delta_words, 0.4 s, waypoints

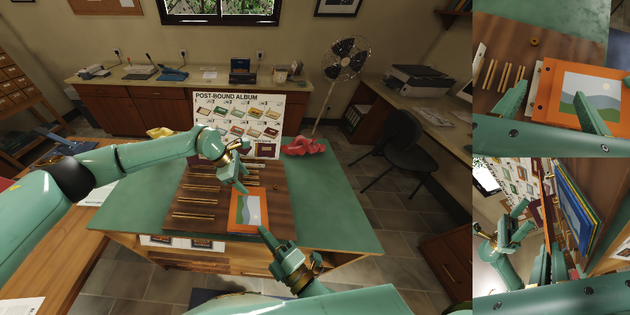R 76 485 169, -55 10 83, -2 99 -13, 4. L 30 447 322, 56 83 -5, -8 -1 -100, 70. Base. Head -7 46. Camera 570, 0 72 70, 100 0 0

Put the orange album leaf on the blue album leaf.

R right 1 down 8 away 16 tipaway 0 close 4 L right 0 B500500500 E500500
